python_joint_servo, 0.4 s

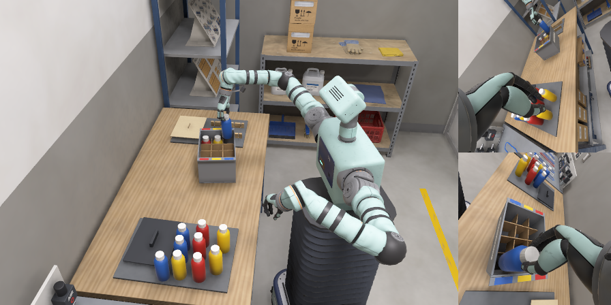R joints 61 96 -50 82 147 -95 -17, 445 -481 269, -15 -16 -98, 64 74 -22, 25, tips 12 17 105, 18 55 105, 3 53 105. L joints 28 100 2 120 148 -79 1, 363 280 341, 4 -4 -100, -50 86 -6, 12, tips 12 -27 105, 17 -52 105, 4 -51 106. Torso joints 301. Base. Camera 608 1200 1307, -9 -80 -60, -99 12 -1
right.servo_j([1.064, 1.677, -0.864, 1.432, 2.558, -1.664, -0.299])
right.gripper.move(0.025)
right.move_thumb(0.012, 0.017, 0.105)
right.move_index(0.018, 0.055, 0.105)
right.move_middle(0.003, 0.053, 0.105)
left.servo_j([0.485, 1.745, 0.028, 2.097, 2.579, -1.382, 0.014])
left.gripper.move(0.012)
left.move_thumb(0.012, -0.027, 0.105)
left.move_index(0.017, -0.052, 0.105)
left.move_middle(0.004, -0.051, 0.106)
torso.move(0.301)
base.move(0.000, 0.000, 0.000)

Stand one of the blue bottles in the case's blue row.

right.servo_j([0.974, 1.708, -0.868, 1.469, 2.541, -1.558, -0.383])
right.gripper.move(0.010)
right.move_thumb(0.012, 0.034, 0.101)
right.move_index(0.017, 0.043, 0.101)
right.move_middle(0.004, 0.046, 0.102)
left.servo_j([0.486, 1.744, 0.026, 2.096, 2.578, -1.382, 0.014])
left.move_index(0.018, -0.052, 0.105)
left.move_middle(0.004, -0.052, 0.106)
